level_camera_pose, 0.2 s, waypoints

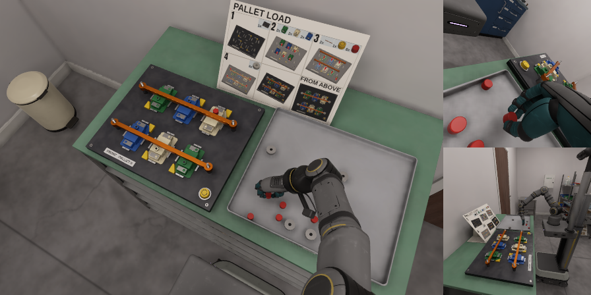R 83 819 245, 0 100 0, -97 0 25, 12, tips 13 27 104, 20 52 105, 5 52 105. Base. Camera 869, -6 90 44, 100 7 0
R521705311500600500403500525012t500500500i500500500m500500500 B500500500

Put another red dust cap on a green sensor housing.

R520704312500600500403500525000t501511496i499495498m500495498
